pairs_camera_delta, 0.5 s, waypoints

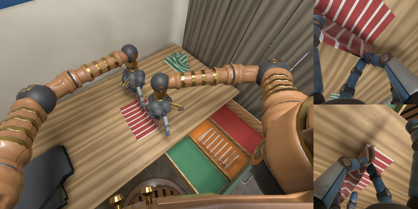R 13 65 869, -1 55 84, -92 32 -22, 1, tips 0 -9 179, 115 0 177, 0 11 180, -115 0 177. L -130 -89 968, 0 55 84, -91 35 -23, 0, tips 0 8 179, 115 0 177, -1 -12 179, -115 0 177. Base. Head -15 57. Camera 1738, 0 -54 -84

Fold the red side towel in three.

R: position x=+2 y=+1 z=+2 rotation rx=+0.2 ry=+0.1 rz=+0.0 thumb thumb_x=+0 thumb_y=+9 thumb_z=-5 middle middle_x=+0 middle_y=-14 middle_z=-8 ring ring_x=+0 ring_y=+0 ring_z=+0 | L: position x=+2 y=+1 z=+4 rotation rx=+0.3 ry=+0.0 rz=-0.1 grip=-1 thumb thumb_x=+0 thumb_y=-9 thumb_z=-5 index index_x=+0 index_y=+0 index_z=+0 middle middle_x=+1 middle_y=+13 middle_z=-7 ring ring_x=+0 ring_y=+0 ring_z=+0 | base forward=+0 left=+0 turn_left=+0.0
